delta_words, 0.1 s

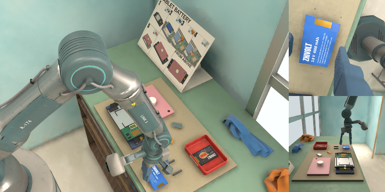R 4 1026 514, -12 99 -6, -86 -13 -49, 68. Base. Camera 1885, 0 75 66, 100 1 0

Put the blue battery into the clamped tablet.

R right 1 down 2 tipaway 0
